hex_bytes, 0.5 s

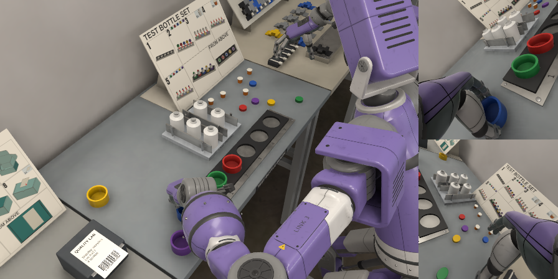R 285 760 1194, 0 100 0, -99 0 10, 96, tips 15 -12 123, 24 105 124, 6 106 125, -10 40 66. L -68 896 656, 0 100 0, 49 0 -87, 53, tips 15 -11 125, 24 -79 126, 6 -80 126, -10 -40 66. Base. Camera 922, -1 70 72, 100 1 0

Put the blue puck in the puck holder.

8008008008008008000008008008008008008008008008008008008008957BF6C38008008009EB8066F87D77F68397EB8008907D78018097C0800800800
